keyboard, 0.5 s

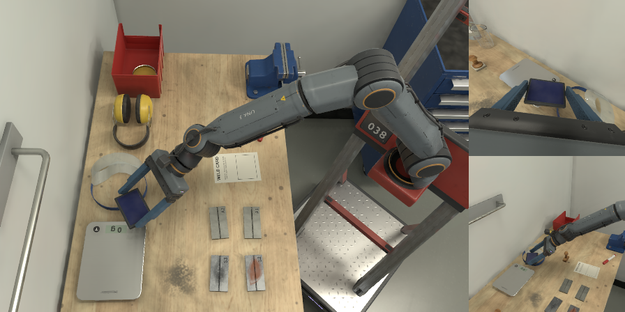R -201 1066 447, -67 63 -40, -52 -1 86, 99. Camera 1193, 6 86 50, 100 -7 0

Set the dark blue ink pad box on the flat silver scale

> a38 f33 s99 q7 l1 x13
